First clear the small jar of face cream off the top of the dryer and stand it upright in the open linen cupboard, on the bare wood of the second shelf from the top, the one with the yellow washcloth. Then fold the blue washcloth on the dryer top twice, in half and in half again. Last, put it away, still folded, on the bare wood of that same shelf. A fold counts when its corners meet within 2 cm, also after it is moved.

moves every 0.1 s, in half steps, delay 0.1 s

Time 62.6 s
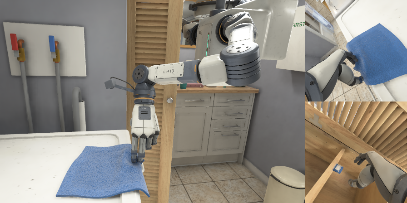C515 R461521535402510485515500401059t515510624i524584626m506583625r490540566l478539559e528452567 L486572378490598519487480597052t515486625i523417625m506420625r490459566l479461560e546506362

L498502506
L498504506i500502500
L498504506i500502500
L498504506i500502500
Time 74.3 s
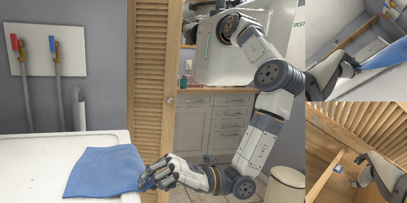C515 R461521535402510485515500401059t515510624i524584626m506583625r490540566l478539559e528452568 L494576346414550491549587505000t515461626i524447626m507447626r490460563l479461557e571515362

Lr500500497l500500498
Lr500500497l500500498
Ll500500498
Lr500499497l500499498e508508505
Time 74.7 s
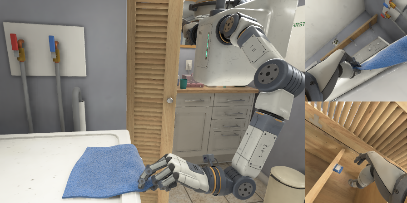C515 R461521535402510485515500401059t515510624i524584626m506583625r490540566l478539559e528452568 L494576346414550491549587505000t515461626i524447626m507447626r490460559l479460554e571515362

Ll500499498e517512507
Le517512507
Lr500499499l500499499e517514509
Ll500499499e517514511
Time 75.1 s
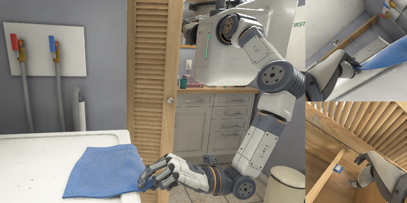C515 R461521535402510485515500401059t515510624i524584626m506583625r490540566l478539559e528452568 L494576346414550491549587505000t515461626i524447626m507447626r490459557l478459552e574516363

Lr500499499e517514511
Lr499499499e517516511
L498506502e517516513
Le517518515
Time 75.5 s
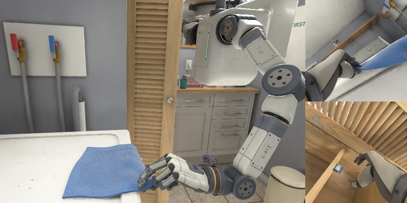C515 R461521535402510485515500401059t515510624i524584626m506583625r490540566l478539559e528452568 L494576346414550491549587505000t515461626i524447626m507447626r490458556l478458551e579519366

L498504502502502500500r500499500e515518517
Le513518517
Le513518517
Le514518519
